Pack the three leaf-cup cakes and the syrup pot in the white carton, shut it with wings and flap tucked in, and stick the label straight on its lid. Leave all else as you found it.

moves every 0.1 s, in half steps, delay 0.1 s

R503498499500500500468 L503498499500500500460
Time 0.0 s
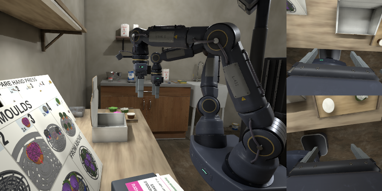C510 R521550536500600500489500599110e595473517 L498533445500600500489500599110e561479399

R495500502 L502498494500502500460
R484502506499500502500 L498498488499504502460
R471504512500500504500 L497496481501506503500
R460506518500500504500 L497494475501508503460
R444508524500498506500 L494492467501510503460
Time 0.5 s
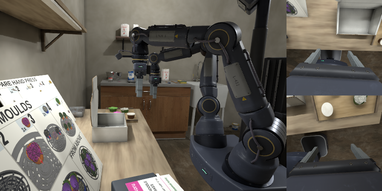C510 R515551539498600499489500599101e590474518 L497532442499600500493500600076e562478397

R431510530499498508500 L491490459500512504464
R423510533500498511500 L489490454502514505500
R421510534500500511500 L490486452501516507500
R423512535501500509500 L490488452500516506500
R424510536501500509500 L491488455500516504500
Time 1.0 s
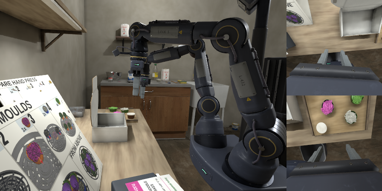C510 R496554547491600498488501599078e572477522 L494530431494600501506499600040e564477390

R425510534500498511500 L491490455500516504500
R421510534500498511500 L491488453502514505500
R422512532501498509500 L491490455502514505500
R423514533501500509500 L491488455500516504500
R423514533500500511500 L491490455500516506500
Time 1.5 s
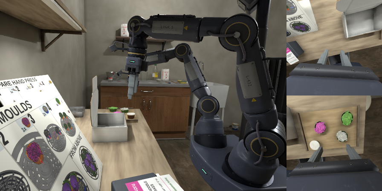C510 R475558556484599498487500599078e555485526 L491527419491600503520499598040e566476383

R425510534498500510500 L490490457500514506500
R422508532498498510500 L491490455502514505500
R422510530501498509500 L489490454502516505500
R433516526501498509500 L492490456500514504500
R447528523501500509500 L494492458500512504500
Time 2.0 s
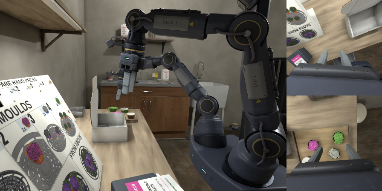C510 R455561565477597496485500599078e539498531 L488525408487599506533499594040e569476378

R466536518 L494492467500510504500
R481538509 L496494472500508504500
R492532503 L498494480499508502500
R499526502 L499496482
R502514501 L500498489500502500500
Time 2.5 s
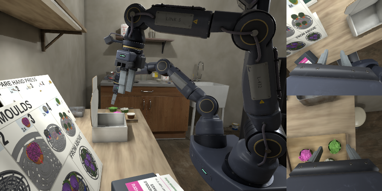C510 R450571568474597496486500599078e534505533 L486524402485599507540500592040e570476375

R503504499
hold
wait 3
R503496497 L503498497
hold
R503496497
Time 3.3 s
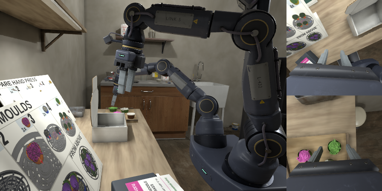C510 R450571568474597496486500599078e534505533 L486524401485599507540500592040e570476375

L503498497
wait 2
R503502499
R503510499
R503522499
R503532499
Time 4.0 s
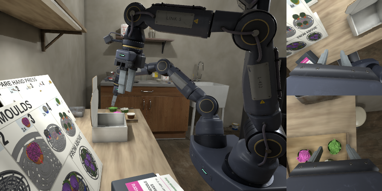C510 R450573567474597496486500599078e534505534 L486524401485599507540500592040e570476375

R501534498
R502530496
R501522498
R503518499
R503510499
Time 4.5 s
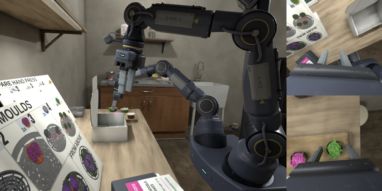C510 R450582567474597496486500599078e533507535 L486524401485599507540500592040e570476375

hold
R501498498
hold
R503498499500500500497
R503498499500500500496
R503498499499500502508
hold
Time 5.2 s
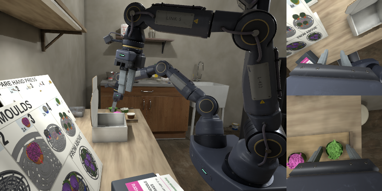C510 R450582567474597496486500599078e533507535 L486524401485599507540500592040e570476375

R503496499500500500497
R501496498500500500497
hold
R503498499500500500497
hold
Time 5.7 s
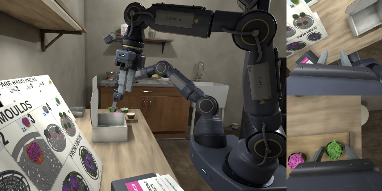C510 R450582567474596496486500599068e533507535 L486524401485599507540500592040e570476375

R503498499500500500497
hold
R501496498500500500497
hold
R502498496502500501497
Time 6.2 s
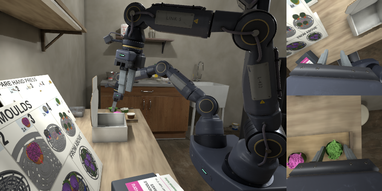C510 R450582568474596496486500599062e533507535 L486524401485599507540500592040e570476375

hold
R503498499500500500497
hold
R503498499500500500497
hold
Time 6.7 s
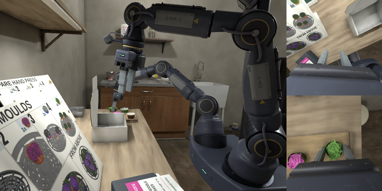C510 R450582567474597496486500599055e533507535 L486524401485599507540500592040e570476375

hold
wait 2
R503484499
R503470499
R503450499
R502438496
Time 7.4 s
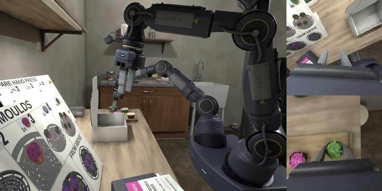C510 R450579567474596496486500599055e534506534 L486524401485599507540500592040e570476375

R501424492
R502416484
R505426463
R504438439
R506464418
